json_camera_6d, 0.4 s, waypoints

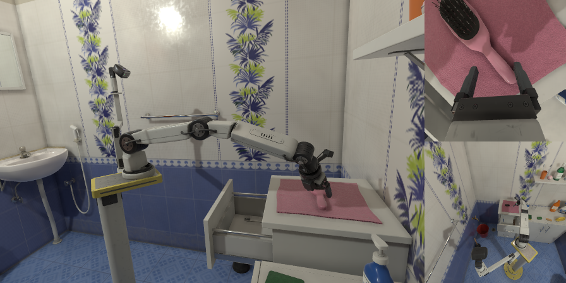R 372 172 824, 47 71 52, 61 16 -78, 65. Camera 625, -7 -97 -22
{"arm": {"position": [0.372, 0.172, 0.824], "rotation": [0.634, -0.684, 0.361, 0.611, 0.156, -0.776], "gripper": 0.065}}

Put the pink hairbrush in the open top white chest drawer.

{"arm": {"position": [0.384, 0.196, 0.838], "rotation": [0.633, -0.685, 0.361, 0.610, 0.155, -0.777], "gripper": 0.062}}
